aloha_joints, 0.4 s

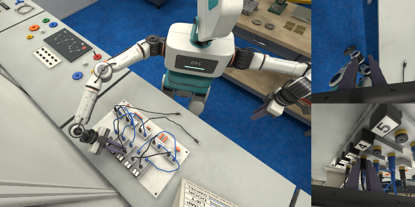R joints 91 43 -116 42 -22 80 78, 586 -291 917, 4 73 -68, -100 6 0, 14. L joints 122 81 -94 123 -65 108 -68, 306 339 1057, -4 -8 -100, 91 -42 0, 27. Torso joints 346. Base. Camera 738 -84 1767, -48 -10 -87, -21 98 0
[2.137, 1.419, -1.648, 2.150, -1.135, 1.892, -1.188, 0.21, 1.596, 0.757, -2.024, 0.739, -0.386, 1.397, 1.357, 0.11, 0.346, 0.000, 0.000, 0.000]

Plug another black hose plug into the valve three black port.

[2.136, 1.412, -1.650, 2.143, -1.135, 1.891, -1.189, 0.21, 1.575, 0.741, -2.025, 0.720, -0.388, 1.390, 1.348, 0.00, 0.345, 0.000, 0.000, 0.000]
